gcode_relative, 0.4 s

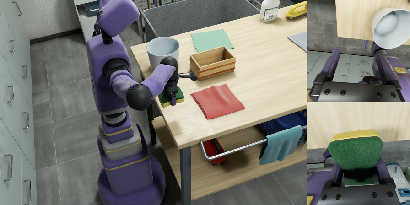R 234 -219 111, 0 5 -100, -1 -100 -5, 52. L 330 262 310, 0 0 -100, 0 -100 0, 68. Camera -39 -1077 979, 16 69 -70, 95 -31 -9

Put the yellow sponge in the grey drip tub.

T1 G91 G1 X3.5 Y10.1 Z-0.2 A15.6 B0.1 C0.5 S47.8
T2 G91 G1 X0.3 Y-1.4 Z0.2
